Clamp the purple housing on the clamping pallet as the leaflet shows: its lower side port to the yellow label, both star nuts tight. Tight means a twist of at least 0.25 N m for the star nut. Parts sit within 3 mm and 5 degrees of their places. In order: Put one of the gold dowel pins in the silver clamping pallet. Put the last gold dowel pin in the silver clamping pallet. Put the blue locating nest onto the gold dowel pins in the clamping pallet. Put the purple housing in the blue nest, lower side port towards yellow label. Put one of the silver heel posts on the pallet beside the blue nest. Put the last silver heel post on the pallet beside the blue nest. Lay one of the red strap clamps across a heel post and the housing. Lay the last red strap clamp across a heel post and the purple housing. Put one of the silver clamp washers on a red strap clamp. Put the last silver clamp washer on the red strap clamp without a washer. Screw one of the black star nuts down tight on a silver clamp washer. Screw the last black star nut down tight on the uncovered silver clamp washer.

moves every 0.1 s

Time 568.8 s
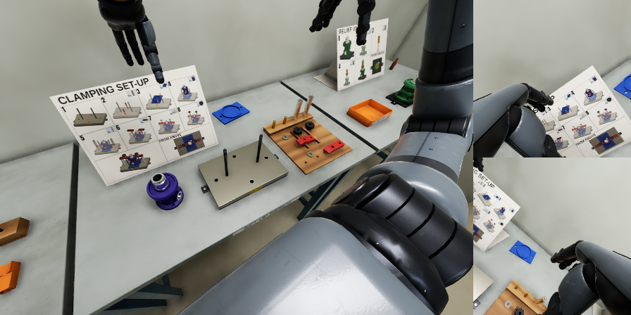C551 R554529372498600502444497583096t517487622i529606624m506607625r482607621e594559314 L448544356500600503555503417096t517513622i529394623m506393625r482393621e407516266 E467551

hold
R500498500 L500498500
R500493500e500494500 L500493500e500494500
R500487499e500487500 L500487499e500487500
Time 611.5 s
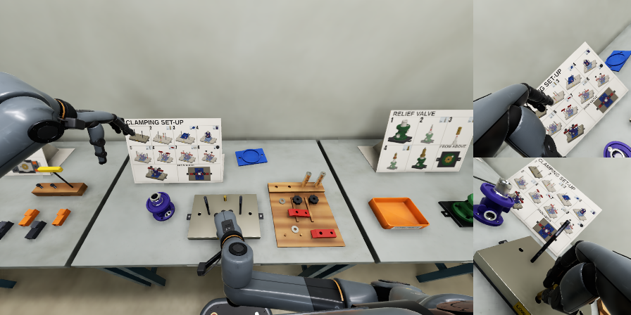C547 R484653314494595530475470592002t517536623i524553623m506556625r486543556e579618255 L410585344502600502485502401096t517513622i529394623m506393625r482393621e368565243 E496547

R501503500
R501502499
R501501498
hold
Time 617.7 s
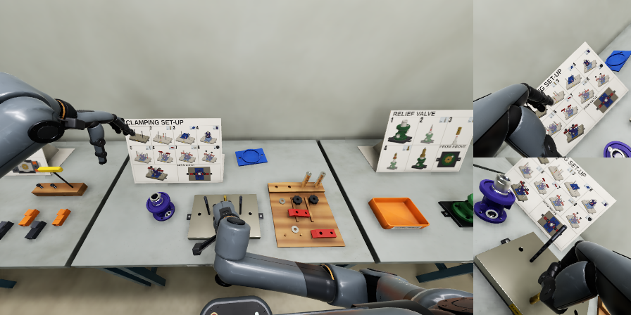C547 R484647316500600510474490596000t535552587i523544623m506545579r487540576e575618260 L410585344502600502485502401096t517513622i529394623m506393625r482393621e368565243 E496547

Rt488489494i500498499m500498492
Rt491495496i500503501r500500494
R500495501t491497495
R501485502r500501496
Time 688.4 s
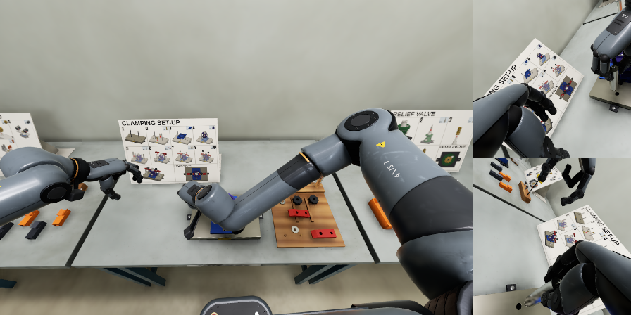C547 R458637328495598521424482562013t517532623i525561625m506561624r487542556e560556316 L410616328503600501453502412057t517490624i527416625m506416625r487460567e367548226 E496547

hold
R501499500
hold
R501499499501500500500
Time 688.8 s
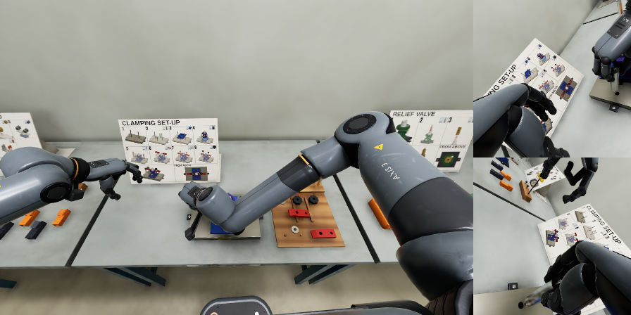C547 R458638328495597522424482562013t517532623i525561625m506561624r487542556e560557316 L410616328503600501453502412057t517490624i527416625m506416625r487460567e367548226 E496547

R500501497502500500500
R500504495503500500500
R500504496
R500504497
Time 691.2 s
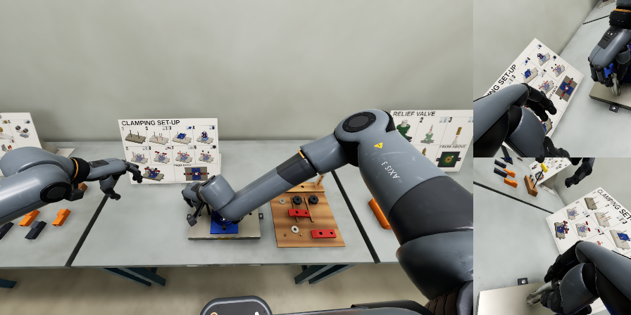C547 R458644330495600503424494564013t517532623i525561625m506561624r486543556e559556316 L410616328503600501453502412057t517490624i527416625m506416625r487460567e367549226 E496547

hold
hold
hold
R501500500t501511497i499493498m500495498
Rt500501500i500499500m500499500
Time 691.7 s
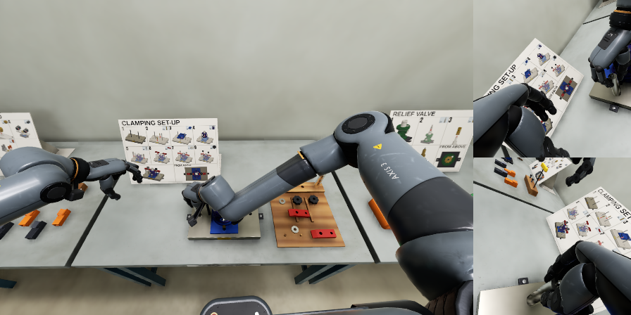C547 R458645330495600503424494564013t517532623i525561625m506561625r486543556e559557316 L410616328503600501453502412057t517490624i527416625m506416625r487460567e367548226 E496547

Rt500499500i500501500m500501500
Rt500499500i500502500m500502500
Rt500499500i500502500m500502500
Rt500498500i500503500m500503500
Rt500492499i501508499m500509499r500499504
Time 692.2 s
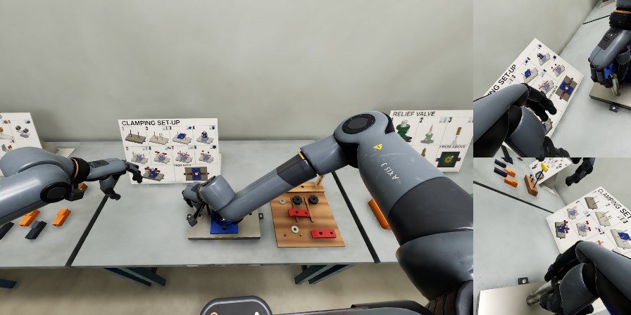C547 R458645330495600503424494564019t517529624i525565625m506564625r486543556e560557316 L410616328503600501453502412057t517490624i527416625m506416625r487460567e367548226 E496547

Rt500488500i501512500m500515499r500499505
Rm500511500r500499505
Rt500495500i500505500m500505500r500499505
Rr500499505
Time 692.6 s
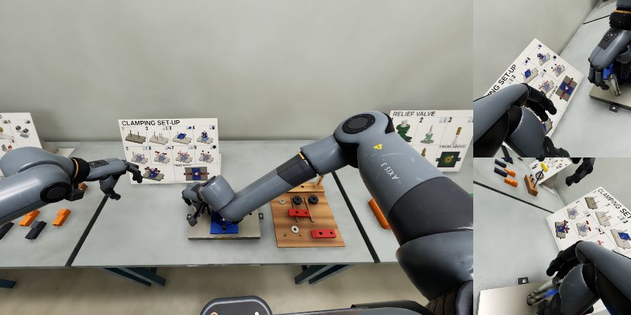C547 R458645330495600503423494564042t517518624i526576625m506577624r487541562e560557316 L410616328503600501453502412057t517490624i527416625m506416625r487460567e367548226 E496547

Rm500499500r500499504
hold
hold
R500490499
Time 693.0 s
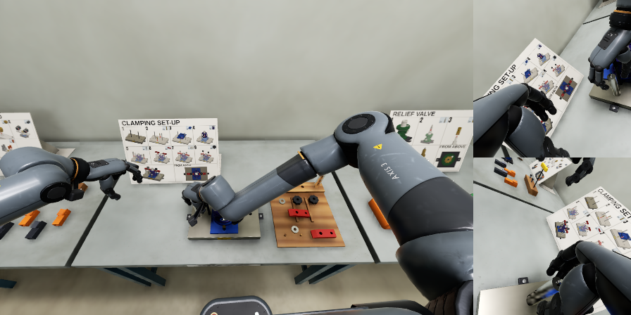C547 R458645330495600503424494564041t517518623i526576625m506576624r487540566e560557316 L410616328503600501453502412057t517490624i527416625m506416625r487460567e367548226 E496547

R500478499
R504466501
R510459502500501499500e512463499
R523459506500502499500e522461494
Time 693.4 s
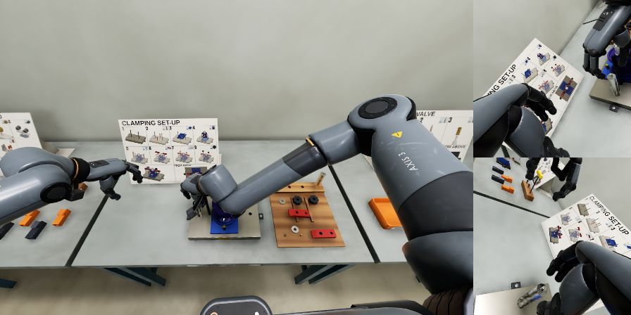C547 R461631331495600504424494565041t517518623i526576625m506576624r487540566e563546316 L410616328503600501453502412057t517490624i527416625m506416625r487460567e367548226 E496547

R536464510500502500500e535465488
R545472513499502500500e542471483
R549479514499503499500e542475479
R552486514500503499500e541481475 L501500500
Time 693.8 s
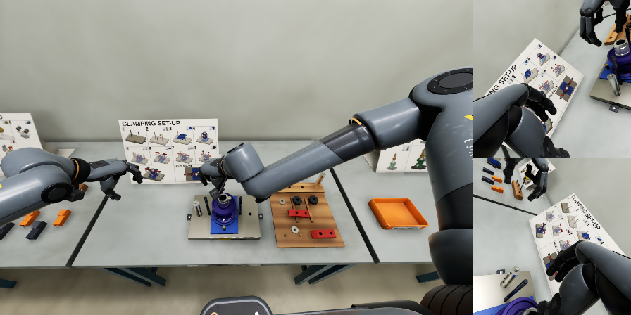C547 R479618336495600504426494567041t517518623i526576625m506576624r487540566e580533309 L409616328503600501453502412057t517490624i527416625m506416625r487460567e367548227 E496547

R552489514500504499500e541484472
R552492514499504499500e538487470
R552495514499505499500e533490470
R551498515499505499500e530492470
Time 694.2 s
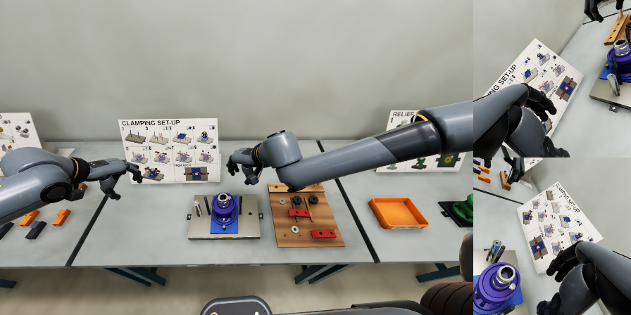C547 R502614342496600504431495572041t517518623i526576625m506576624r487540566e597528295 L410616328503600501453502412057t517490624i527416625m506416625r487460567e367548227 E496547

R552499516499505499500e525493470
R553501516500506499500e522494470
R554502516500506499500
R553503516499506499500
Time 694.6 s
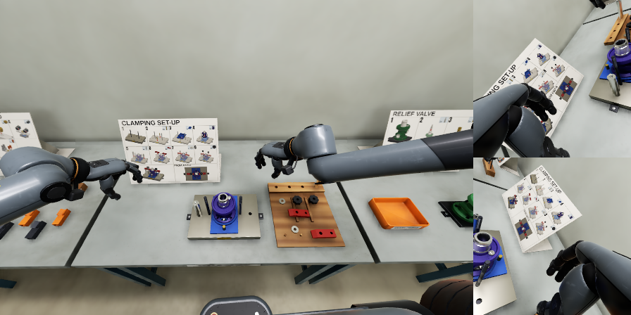C547 R526614349497600504437495578041t517518623i526576625m506576624r487540566e607525282 L410616328503600501453502412057t517490624i527416625m506416625r487460567e367548226 E496547

R551505515499505500500e516504476
R551506514500505499500e515508477
R552507513500505499500e512506479 L500500500
R552508513500504499500e509504482
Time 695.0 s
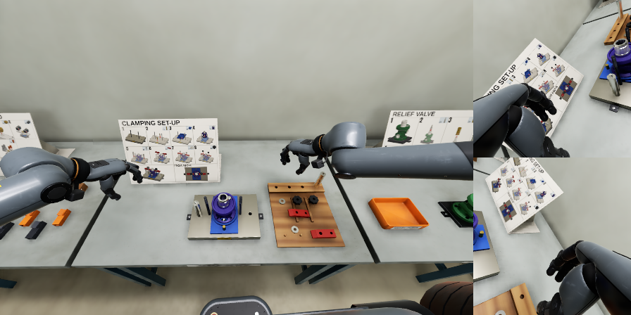C547 R549617355498600503443496582041t517518623i526576625m506576624r487540566e613528271 L410616328503600501453502412057t517490624i527416625m506416625r487460567e367548226 E496547

R552510514500503499500e506503488
R552511515499503500500
R551513515500503500500
R547515514500502499500e500505503
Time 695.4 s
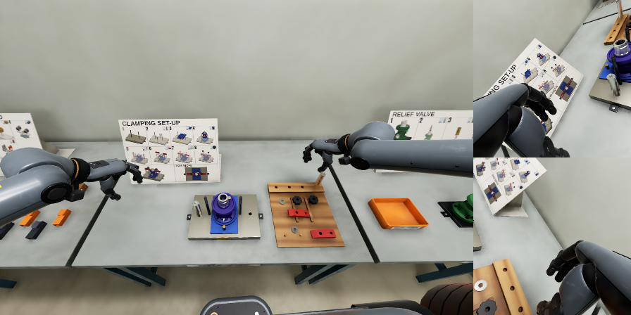C547 R572622361497600503447496585041t517518623i526576625m506576624r487540566e615529268 L410616328503600501453502412057t517490624i527416625m506416625r487460567e367548227 E496547

R541516511
R529515508500501499500
R517514505
R507508502
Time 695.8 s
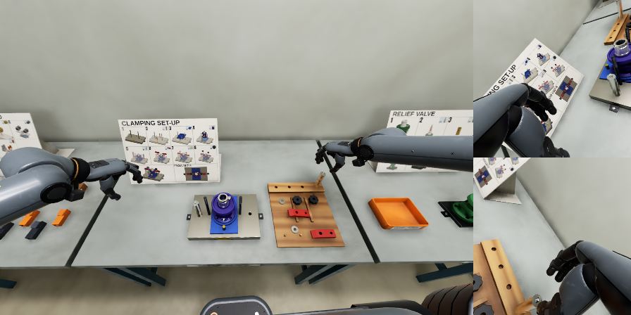C547 R585629364498600503448497586041t517518623i526576625m506576624r487540566e614531271 L409616328503600501453502412057t517490624i527416625m506416625r487460567e367548226 E496547

hold
hold
hold
R500508499
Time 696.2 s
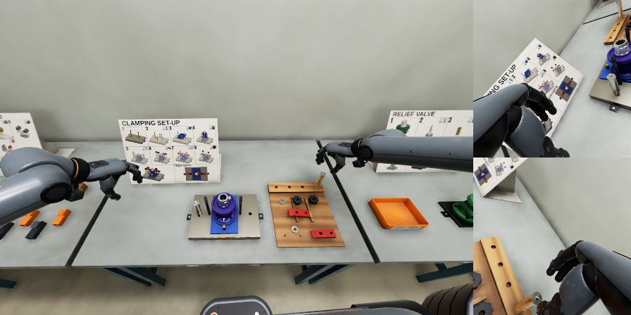C547 R586630365499600503448497586041t517518623i526576625m506576624r487540566e614531271 L410616328503600501453502412057t517490624i527416625m506416625r487460567e367548226 E496547

R501516499
R501521499
R500521500
R500521500
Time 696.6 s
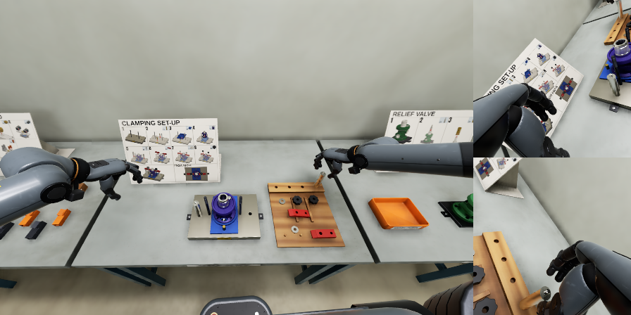C547 R586638364499600502448497586041t517518623i526576625m506576624r487540566e613534275 L410616328503600501453502412057t517490624i527416625m506416625r487460567e367548226 E496547

R501519500
R501516500
R500512500
R501506500
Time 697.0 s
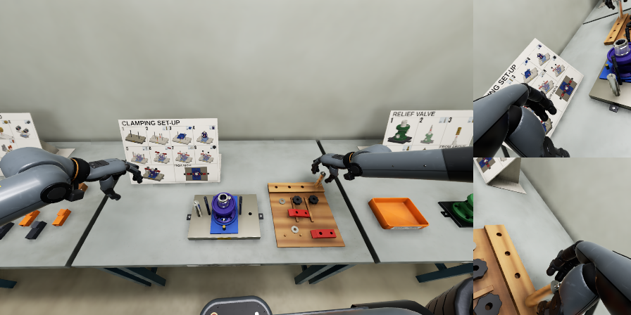C547 R586645364499600503448497586041t517518623i526576625m506576624r487540566e612537279 L410616328503600501453502412057t517490624i527416625m506416625r487460567e367548226 E496547

hold
hold
hold
Rt500505500i500495500m500495500
hold
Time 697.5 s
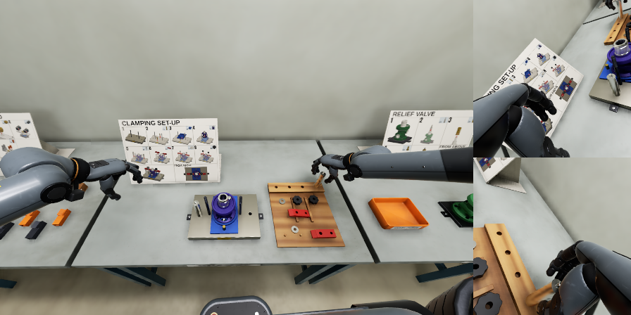C547 R586645364499600503448497586037t517520623i526573625m506574624r487540566e612537279 L410616328503600501453502412057t517490624i527416625m506416625r487460567e367548226 E496547

Ri500495500m500495500
Rt500504500i500495500m500495500
Ri500495500m500495500
Rt500504500i500495500m500495500
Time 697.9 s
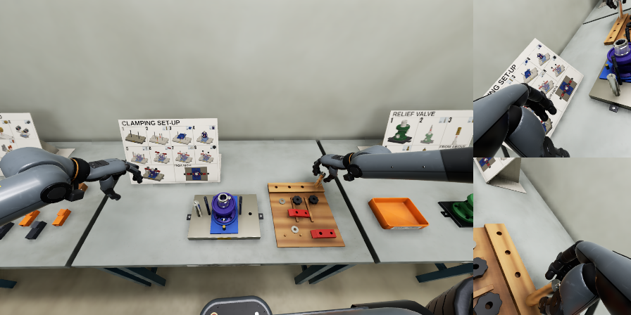C547 R586645364499600503448497586026t517525624i525567625m506567624r487540566e612537279 L410616328503600501453502412057t517490624i527416625m506416625r487460567e367548226 E496547

Rt500504500i500495500m500495500
Rt500504500i500495500m500495500
Rt500504500i500495500m500495500
Rt500504500i500495500m500495500
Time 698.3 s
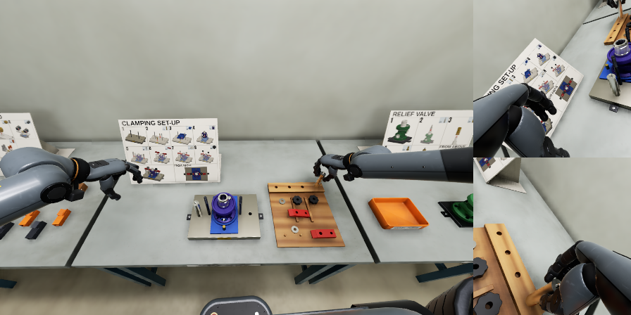C547 R586645364499600503448497586017t517528624i525561625m506562625r487540566e612537279 L410616328503600501453502412057t517490624i527416625m506416625r487460567e367548226 E496547

Rt500499500i500495500m500499500
Rt500504499i500498499m500498499
Rt501514496i500495498m500495497r500500498
Rt502522493i499492497m500491496r500500497
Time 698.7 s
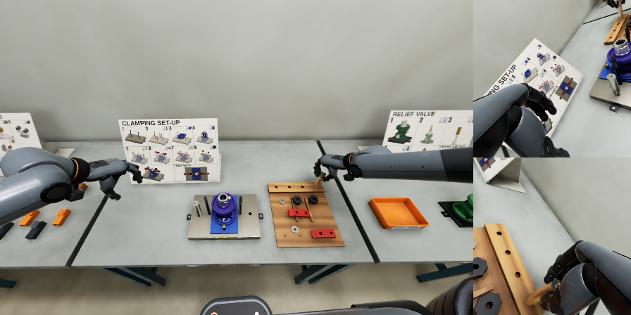C547 R586645364499600503448497586014t517530623i525560624m506561624r487540565e612537279 L410616328503600501453502412057t517490624i527416625m506416625r487460567e367548226 E496547

Rt502517495i499493498m500493497
Rt502516495i499492497m500492497r500500497
Rt502516495r500500497
Rt502517495i499491497
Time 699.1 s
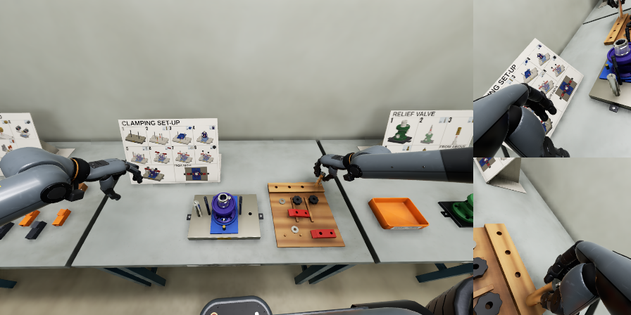C547 R586646364499600503448497586013t517530623i525560624m506561624r487541561e612537279 L410616328503600501453502412057t517490624i527416625m506416625r487460567e367548226 E496547

R500498501m500491496r500500497
R499495501t502518494
R499491500r500501497
R500487500t502520494i499490497m500490496
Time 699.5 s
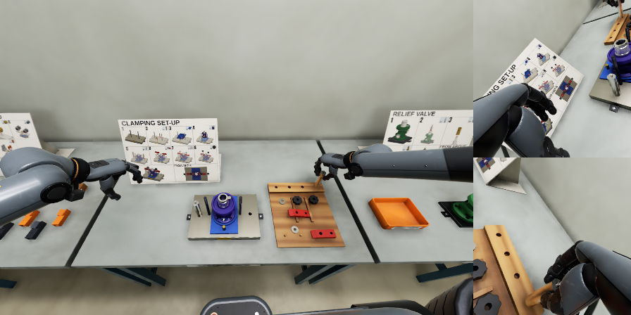C547 R586643364499600503448497586013t517531623i525560625m506561624r487541558e612537278 L410616328503600501453502412057t517490624i527416625m506416625r487460567e367548226 E496547

R500484500t502521493i499489496r500501498e502492493
R500481500t502522492m500489495r500501499e502492493
R499480500r500501499e502493493
R500480500
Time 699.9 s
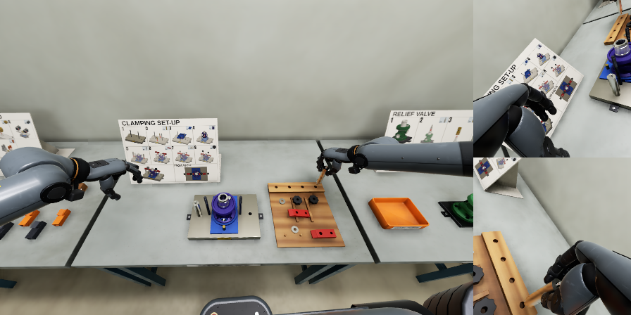C547 R586635365499600503448497586013t517531623i525560625m506561625r486542557e613533275 L410616328503600501453502412057t517490624i527416625m506416625r487460567e367548226 E496547

R499485500
R500492499
hold
hold
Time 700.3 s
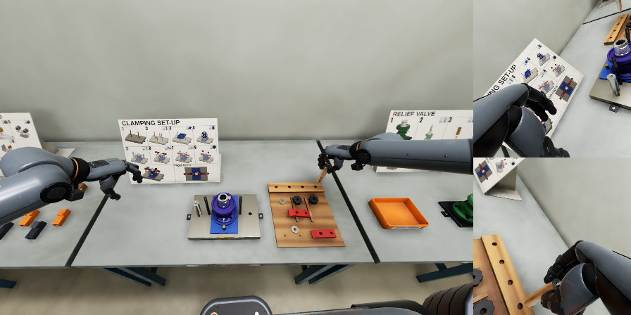C547 R586633364499600503448497586013t517531623i525560625m506561625r486542557e614532273 L410616328503600501453502412057t517490624i527416625m506416625r487460567e367548226 E496547

hold
hold
R492499497
R482498494500501500500e503503495
R471497493501502501500e505509493
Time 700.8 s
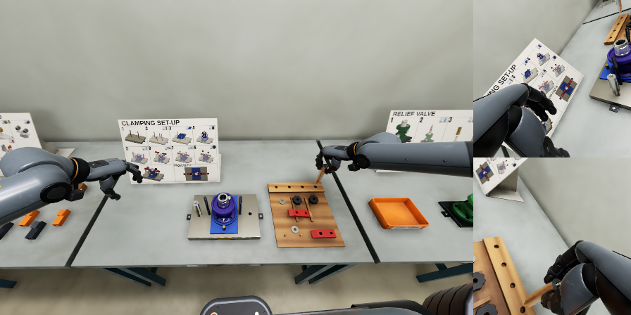C547 R582633363499600503449497586013t517531623i525560625m506561625r486542557e614533272 L410616328503600501453502412057t517490624i527416625m506416625r487460567e367548226 E496547

R465496494502503501500e505513495
R457495497502503501500
R452495501503504501500
R448496503504506502500
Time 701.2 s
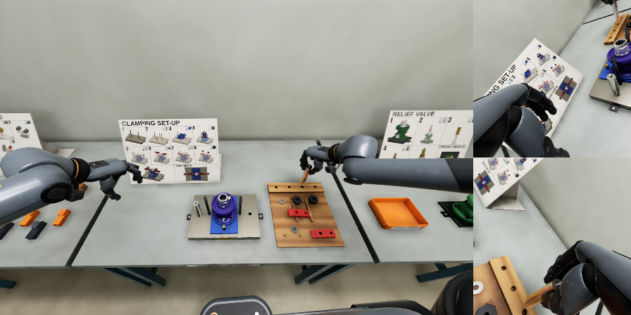C547 R564631363498600506453494588013t517531623i525560625m506561625r486542557e615539272 L409616328503600501453502412057t517490624i527416625m506416625r487460567e367548227 E496547

R448496501504508502500
R450497495505509502500t503521493i499488496
R452497487506510502500e494522512
R456498477506510501500e494519511
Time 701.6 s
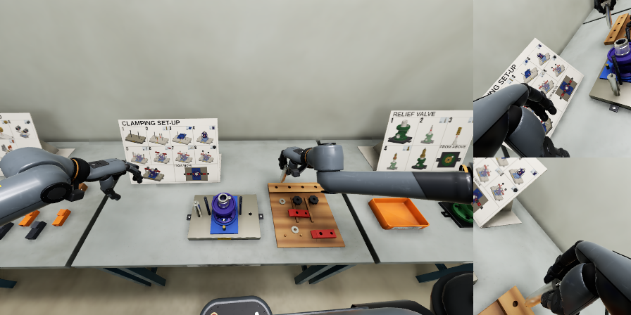C547 R542630361497599513466487593013t517531623i525560625m506561625r486542557e614549278 L410616328503600501453502412057t517490624i527416625m506416625r487460567e367548226 E496547

R459498469506509501500e494519510
R463499463505508501500
R467501460504507501500
R469503459503506501500
